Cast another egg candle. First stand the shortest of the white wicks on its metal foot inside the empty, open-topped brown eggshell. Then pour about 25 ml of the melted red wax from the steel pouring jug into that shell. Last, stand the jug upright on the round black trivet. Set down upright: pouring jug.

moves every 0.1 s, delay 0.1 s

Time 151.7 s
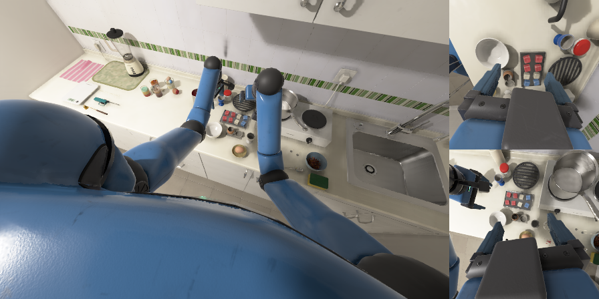C563 R532622372499582557600500501094e543630284 L488660412498599513552490585094e470621328

L475462531516506526500
L475461531516506525500
L476460531516506525500
L477460530515505525500
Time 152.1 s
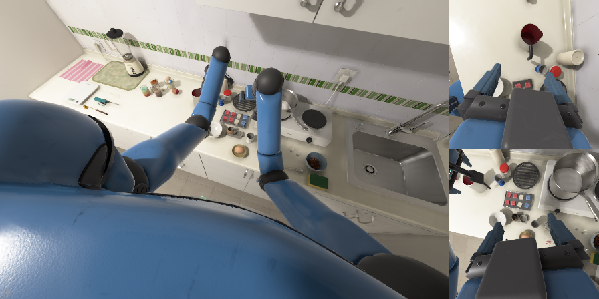C563 R532622372499582557600500501094e543630284 L475641427461583540564493577094e476616331

L479463527514505523500
L482469523512505520500
L488477516509504515500
L493486510506502509500
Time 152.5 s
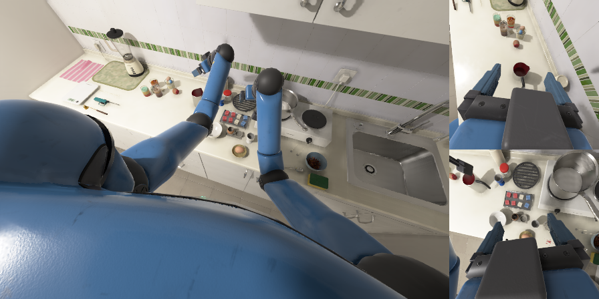C563 R532622372499582557600500501094e543630284 L468628437444562555569499572094e477615331

L497494505503501504500
L499498501
hold
hold
R500500500
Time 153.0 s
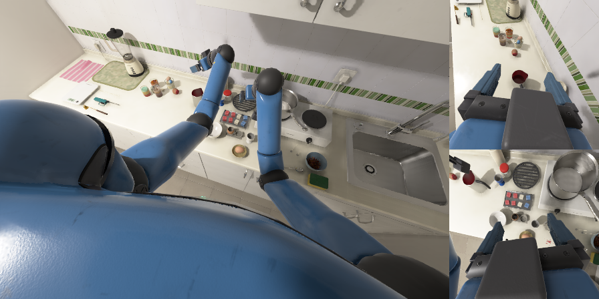C563 R532622372499582557600500501094e543630284 L467626438441557558570500571094e477615331

R500503500 L500503500
R500507500e500508499 L500507500e500508500
R500512499e500515500 L500513499e500515500
R500517500e500519500 L500517500e500519500
